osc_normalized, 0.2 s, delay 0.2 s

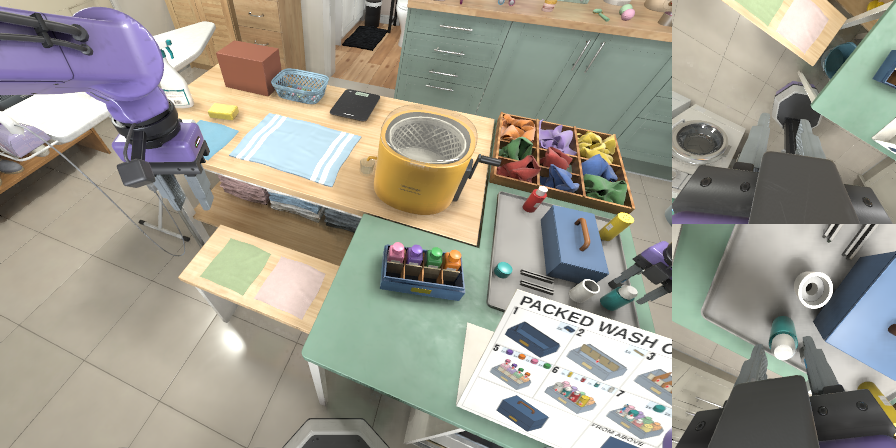R 442 -695 92, 0 0 -100, 92 39 0, 46. L 449 226 391, 0 -1 -100, 0 -100 1, 35. Base. Head 0 52. Camera 125 0 741, 62 0 -79, 0 -100 0

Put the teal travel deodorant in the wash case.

[-0.001, 0.001, -0.026, 0.000, 0.000, 0.000, 0.02, 0.000, 0.000, 0.000, 0.000, 0.000, 0.000, 0.26, 0.000, 0.000, 0.000, 0.000, 0.000]
